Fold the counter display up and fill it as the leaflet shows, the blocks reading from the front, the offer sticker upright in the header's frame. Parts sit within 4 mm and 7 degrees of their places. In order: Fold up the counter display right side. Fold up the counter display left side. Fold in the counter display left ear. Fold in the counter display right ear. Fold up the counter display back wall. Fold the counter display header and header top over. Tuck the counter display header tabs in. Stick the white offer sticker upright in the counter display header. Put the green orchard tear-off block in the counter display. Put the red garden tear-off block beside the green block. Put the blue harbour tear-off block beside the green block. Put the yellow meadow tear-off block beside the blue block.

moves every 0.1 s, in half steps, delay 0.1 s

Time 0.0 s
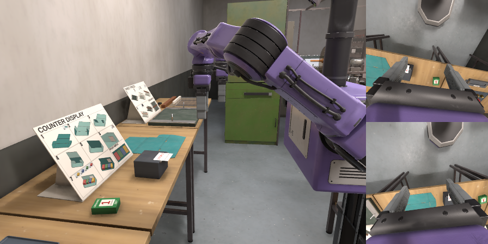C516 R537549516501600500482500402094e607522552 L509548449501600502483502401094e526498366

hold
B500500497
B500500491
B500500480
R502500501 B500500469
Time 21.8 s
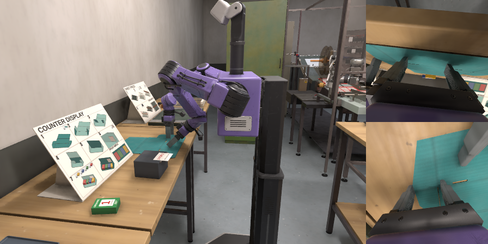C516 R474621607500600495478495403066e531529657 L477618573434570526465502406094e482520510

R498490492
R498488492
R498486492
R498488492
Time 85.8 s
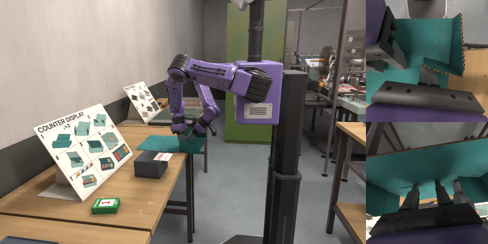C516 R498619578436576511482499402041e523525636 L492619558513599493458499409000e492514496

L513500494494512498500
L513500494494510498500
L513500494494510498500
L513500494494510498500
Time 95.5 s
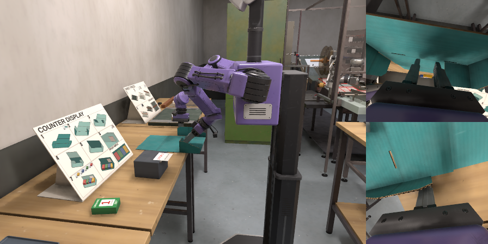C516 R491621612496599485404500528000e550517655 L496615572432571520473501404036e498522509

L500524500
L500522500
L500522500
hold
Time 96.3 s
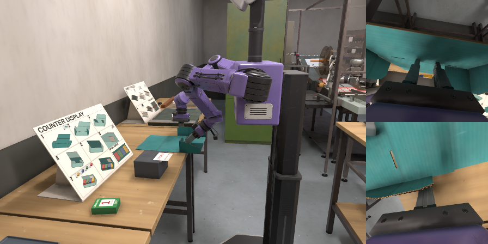C516 R491621612496599485404500528000e550517655 L497618572431569521473502404036e499524511

hold
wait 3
R497500501501498498500
R497496498
R495492497504496498500
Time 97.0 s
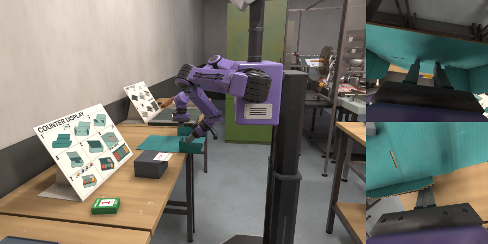C516 R491621612496599486404500528000e550517655 L497618572431570521473502404036e499524510

R496488495504494498500
R494490494504490498500
R494494491503486499500
R491498489500480500500
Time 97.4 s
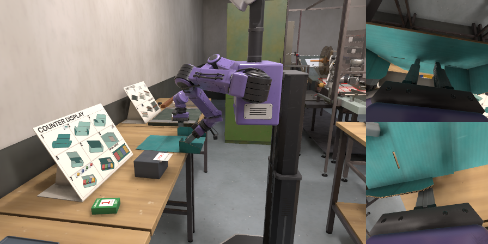C516 R491620611498599487403501524000e549516654 L497618572431570521473502404036e499524510

R492500487500478500500
R492502487500474500500
R493502486500472500500
R493502486500470500500e488508497
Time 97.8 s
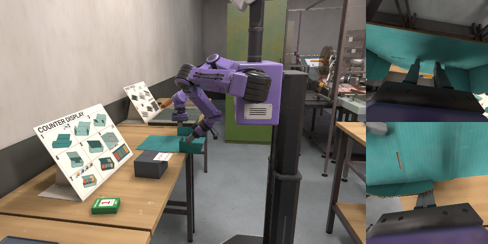C516 R490619609499599488401500512000e547515653 L497618572432570521473502404036e499524510

R493500486500470500500
R494500487500470500500
R494500487500470500500
R496502485498468499500
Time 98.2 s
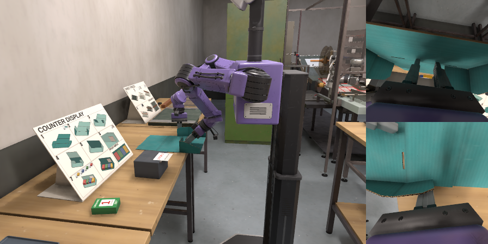C516 R489619607501599488400500495000e545516652 L497618572431570521473502404036e499523510

R494502484498468499500
R496502485498468499500
R497502483500468500500
R498502484500468500500e489506495
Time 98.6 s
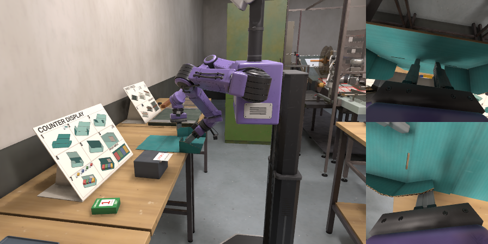C516 R489619605503599488403501478000e542517651 L497618572431570521473502404036e499523510

R498502484500468500500
R500500486500468500500
R500502486500468500500
R500502486500468500500
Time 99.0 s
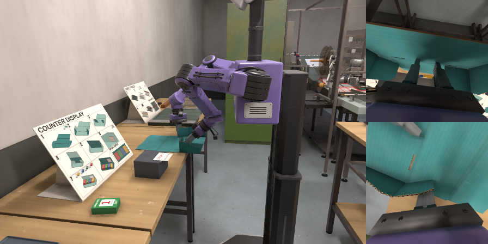C516 R489619602505599489408500461000e541517650 L497618572431570521473502404036e499523511

R500502486500468500500
R502500487500470500500
R503500485498470499500e493508496
R504500486498470499500
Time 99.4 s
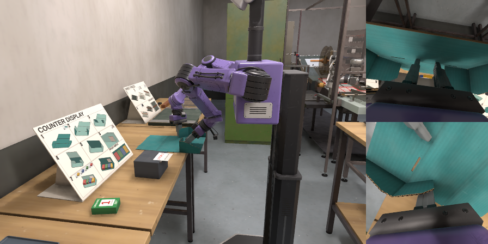C516 R489619600507599490416500445000e539517649 L497618572432570521473502404036e499523511

R504502486499468497500
R506502487501468498500
R504502486500468500500
R506502487500468500500
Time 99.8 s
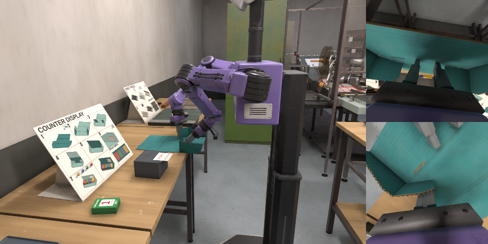C516 R490619598509599491427501432000e538518648 L497618572431570521473502404036e499523510

R506502487500468500500
R508502488500468500500e496506499
R508502488500468500500
R509500489500470500500
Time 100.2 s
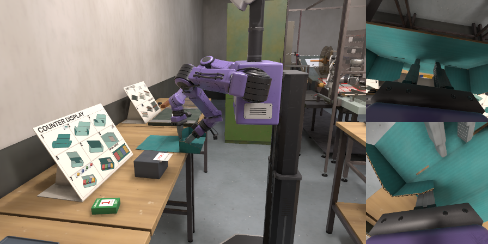C516 R492620596510599493441501420000e536518647 L497618572432570521473502404036e499523510

R509500489500470500500 L498516499
R509500489500468500500
R509502489498468499500
R510502492498468499500
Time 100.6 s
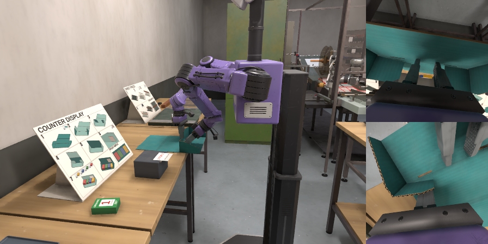C516 R493619594511599495455501410000e536518647 L497618572431570521473502404036e499523511

R510502492499468497500e498508499
R511502495501468498500
R512502493501470498500 L497514498
R512502493500470500500
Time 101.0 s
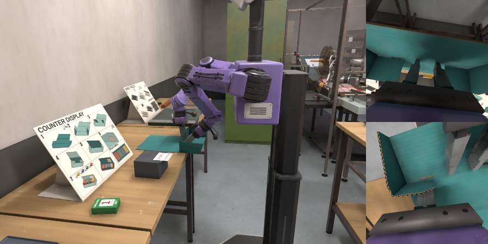C516 R495620593512599497472501404000e535519646 L497618572431570521473502404036e499523511

R512500493499472497500
R512500493498472496500
R513500494497474493500 L498514499
R514500493496476492500
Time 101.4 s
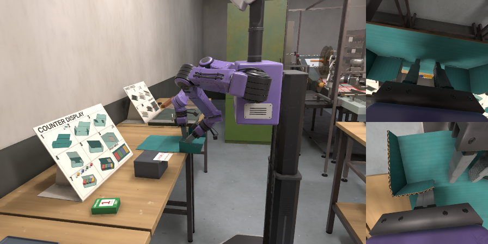C516 R497619592513599499486501401000e535519646 L496618572431570521473502404036e499523510

R514500493497480491500
R514500493495482489500
R513500494498484489500
R515500496496484488500
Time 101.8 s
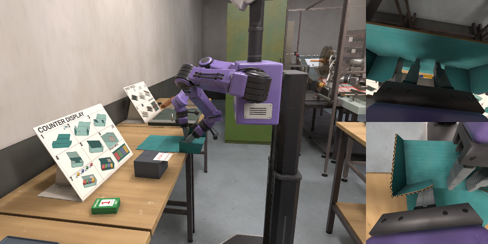C516 R500619591518598499498499400000e534520646 L496618572431570521473502404036e499523510

R517500497494484487500
R517500499494486487500e499512502
R517500499493486486500
R519500501494486487500
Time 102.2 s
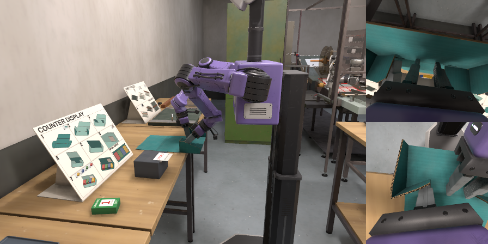C516 R503619591525597498508496400000e534520645 L496618572431570521473502404036e499523510

R518500502493486486500
R514500504496488488500 L498516499
hold
hold
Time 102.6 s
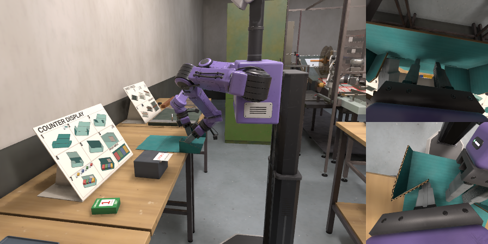C516 R505619591532595497515492401000e534522646 L496618572431570521473502404036e499523511

hold
hold
L498514499
hold
R496502502
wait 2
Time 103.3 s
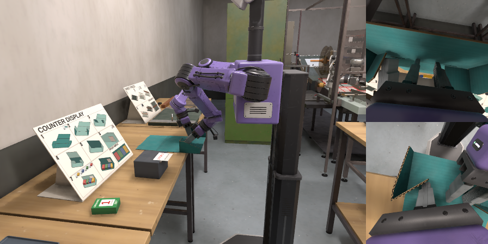C516 R506619591533594497515492401000e533522645 L496618572431570521473502404036e499523511

hold
R493502500501504503500
R487502498503510509500
R478502497506518516500
R471502497508524520500
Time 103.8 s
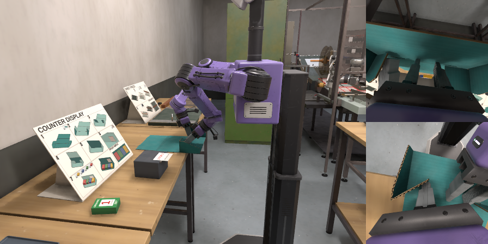C516 R505619591532595497514493401000e533521645 L496618572431570521473502404036e499523511

R467502499508532520500
R467502502508538517500e505494503
R468500508506542513500
R471498512505544511500
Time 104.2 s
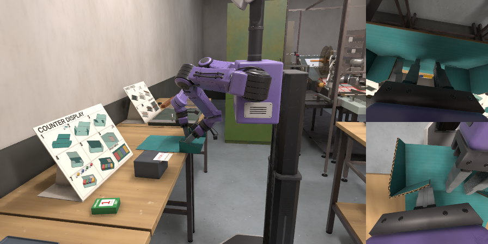C516 R501619590522597498501498400000e534520645 L496618572431570521473502404036e499523511

R473498515503546509500
R473498518502546508500
R471496522496538509500
R470494523488526511500e537512527
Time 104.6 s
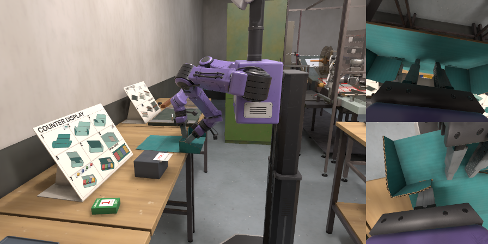C516 R497619592515599496474500404000e535519646 L497618572431570521473502404036e499523511

R469494532477508513500
R469492539467496517500
R468490548463488519500
R470488552462486520500
